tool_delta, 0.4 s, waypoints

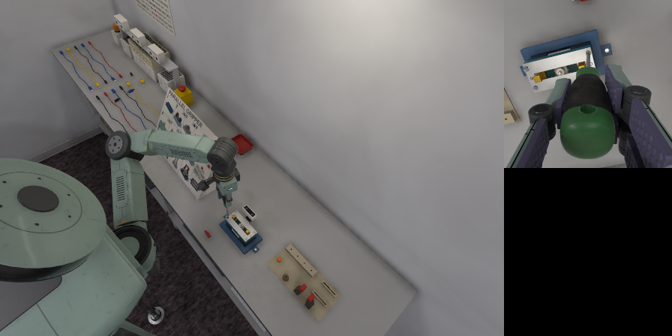R -63 870 509, 0 100 0, -44 0 90, 30. Base. Camera 1094, 2 81 59, 100 -3 0

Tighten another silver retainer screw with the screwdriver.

R500500497500500553470 B500500500
